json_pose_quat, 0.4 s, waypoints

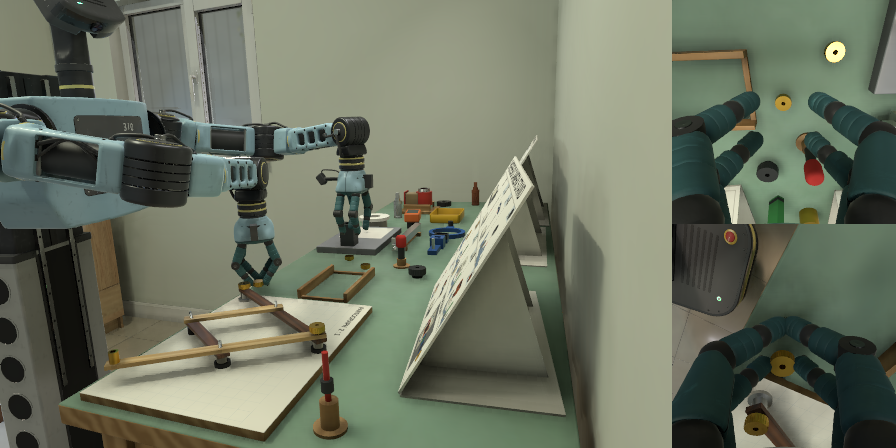R 357 86 19, 0 0 -100, 93 37 0, 0, tips 19 -4 130, 19 7 130, -19 15 130, -19 -18 131. L 536 261 91, -1 0 -100, 21 98 0, 36, tips 19 26 131, 19 -26 131, -19 -26 131, -19 26 131. Base. Camera 743 -838 326, -22 96 -20, 98 21 -5
{"right": {"position": [0.357, 0.086, 0.019], "rotation": [0.000, 0.561, 0.828, 0.003], "gripper": 0.000, "thumb": [0.019, -0.004, 0.130], "index": [0.019, 0.007, 0.130], "middle": [-0.019, 0.015, 0.130], "ring": [-0.019, -0.018, 0.131]}, "left": {"position": [0.536, 0.261, 0.091], "rotation": [0.003, -0.107, -0.994, 0.001], "gripper": 0.036, "thumb": [0.019, 0.026, 0.131], "index": [0.019, -0.026, 0.131], "middle": [-0.019, -0.026, 0.131], "ring": [-0.019, 0.026, 0.131]}, "base": [0.000, 0.000, 0.000]}

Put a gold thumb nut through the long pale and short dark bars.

{"right": {"position": [0.358, 0.083, 0.048], "rotation": [0.000, 0.559, 0.829, 0.001], "thumb": [0.019, 0.006, 0.125], "index": [0.019, -0.008, 0.123], "middle": [-0.019, 0.000, 0.124], "ring": [-0.019, -0.002, 0.125]}, "left": {"index": [0.019, -0.025, 0.131], "middle": [-0.019, -0.025, 0.131], "ring": [-0.019, 0.026, 0.132]}}
